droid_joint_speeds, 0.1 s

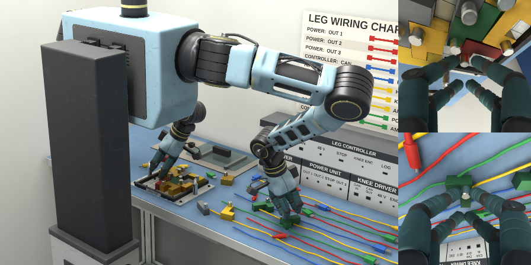R joints 76 65 -132 128 -157 64 -147, 326 -288 43, 31 -19 -93, 52 85 0, 9, tips 18 -11 132, 19 14 132, -19 7 131, -19 -8 131. L joints 66 25 -112 107 -110 92 -68, 270 141 51, -20 41 -89, -93 -37 4, 14, tips 19 15 130, 19 -15 131, -19 -9 130, -19 9 130. Torso joints 853. Base. Camera -854 -944 787, 72 59 -37, 64 -77 1

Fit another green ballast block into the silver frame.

[0.00, 0.00, 0.00, 0.00, 0.00, 0.00, 0.00, 1.00, -0.001, 0.053, -0.021, 0.000, -0.073, -0.033, 0.000, -0.047, -0.038, 0.000, 0.051, -0.039, 0.11, 0.10, 0.06, 0.20, 0.08, 0.10, 0.04, 0.81, 0.000, -0.002, 0.009, 0.000, 0.000, 0.000, 0.000, 0.000, 0.000, 0.000, 0.000, 0.000, 0.000, 0.000, 0.000, 0.00]
